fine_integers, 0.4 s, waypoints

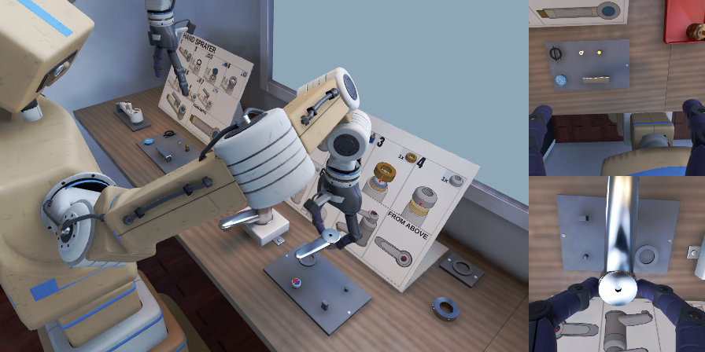R 410 -422 130, -1 0 -100, 0 100 0, 32, tips 0 -23 145, 0 25 146. L 382 147 271, 0 0 -100, 0 -100 0, 126, tips 0 75 146, 0 -74 147. Base. Camera -17 -727 677, 50 61 -62, 77 -64 0
40960,-42201,12983,-2,-31338,50,3176,0,-2340,14530,0,2496,14605,38205,14724,27067,-31399,3,41,12610,0,7456,14601,0,-7405,14655,0,0,0

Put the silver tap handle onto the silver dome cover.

40292,-27843,17947,-495,-30739,-49,1685,0,278,13395,0,-1280,12766,38190,14714,27075,-31414,-1,37,12610,0,7456,14601,0,-7405,14655,8,-17,-4
